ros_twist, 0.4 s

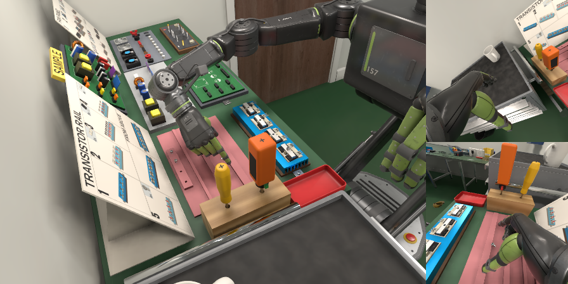R 548 -122 852, -47 12 -87, 24 97 0, 69, tips 15 -12 123, 15 102 125, 6 43 74, -10 40 66, -21 39 60. L 458 289 1124, 0 0 -100, -100 0 0, 96, tips 15 12 123, 21 -106 124, 4 -106 125, -13 -107 122, -28 -104 102. Base. Camera 814 425 1431, -30 -67 -68, -87 49 -10

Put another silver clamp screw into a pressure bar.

right_twist: {linear: {x: 0.001, y: -0.003, z: -0.007}, angular: {x: -0.11, y: -0.44, z: 0.00}}
right_gripper: {position: 0.048}
right_thumb: {thumb_x: 0.000, thumb_y: 0.043, thumb_z: -0.002}
right_index: {index_x: -0.003, index_y: -0.037, index_z: 0.004}
right_middle: {middle_x: 0.000, middle_y: 0.000, middle_z: 0.000}
right_ring: {ring_x: 0.000, ring_y: 0.000, ring_z: 0.000}
right_little: {little_x: 0.000, little_y: 0.000, little_z: 0.000}
left_twist: {linear: {x: 0.000, y: 0.000, z: 0.000}, angular: {x: 0.00, y: 0.00, z: 0.00}}
left_gripper: {position: 0.096}
left_thumb: {thumb_x: 0.000, thumb_y: 0.000, thumb_z: 0.000}
left_index: {index_x: 0.000, index_y: 0.000, index_z: 0.000}
left_middle: {middle_x: 0.000, middle_y: 0.000, middle_z: 0.000}
left_ring: {ring_x: 0.000, ring_y: 0.000, ring_z: 0.000}
left_little: {little_x: 0.000, little_y: 0.000, little_z: 0.000}
cmd_vel: {linear: {x: 0.000, y: 0.000}, angular: {z: 0.000}}
